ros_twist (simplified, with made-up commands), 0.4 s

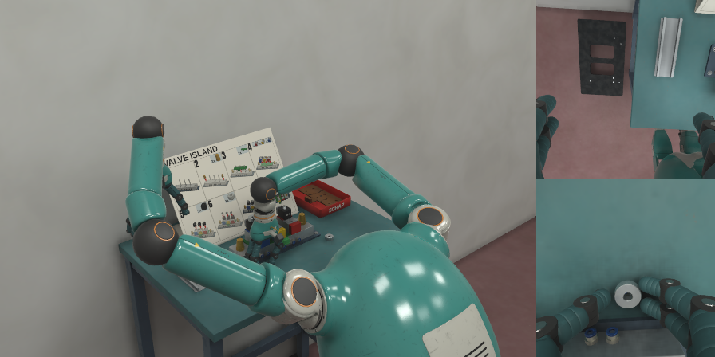R 436 48 21, 0 0 -100, 1 100 0, 27, tips 0 -23 145, 12 21 147, -12 22 146. L 470 346 261, 0 0 -100, 0 -100 0, 126, tips 0 75 145, 12 -74 147, -12 -74 147. Base. Camera -750 920 1007, 72 -54 -44, -61 -79 -3

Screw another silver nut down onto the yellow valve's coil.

right_twist: {linear: {x: 0.000, y: -0.001, z: -0.007}, angular: {x: 0.00, y: 0.00, z: 0.00}}
right_gripper: {position: 0.014}
right_thumb: {thumb_x: 0.000, thumb_y: 0.009, thumb_z: 0.000}
right_index: {index_x: 0.000, index_y: -0.011, index_z: 0.000}
right_middle: {middle_x: 0.000, middle_y: -0.010, middle_z: 0.000}
left_twist: {linear: {x: 0.000, y: 0.000, z: 0.000}, angular: {x: 0.00, y: 0.00, z: 0.00}}
left_gripper: {position: 0.126}
left_thumb: {thumb_x: 0.000, thumb_y: 0.000, thumb_z: 0.000}
left_index: {index_x: 0.000, index_y: 0.000, index_z: 0.000}
left_middle: {middle_x: 0.000, middle_y: 0.000, middle_z: 0.000}
cmd_vel: {linear: {x: 0.000, y: 0.000}, angular: {z: 0.000}}
